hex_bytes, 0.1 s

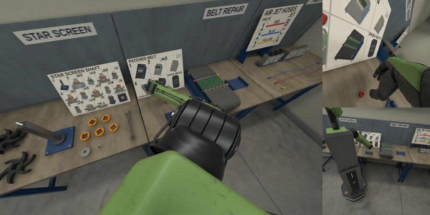R 51 634 519, 20 98 -3, 71 -12 69, 34, tips 15 23 124, 23 72 125, 6 71 125, -10 40 66. Base. Head -56 56. Camera 697, 0 83 56, 100 0 0

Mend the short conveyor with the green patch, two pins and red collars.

8037C67FE81A86A883A69800800800800800800800800800800800800800800800800800
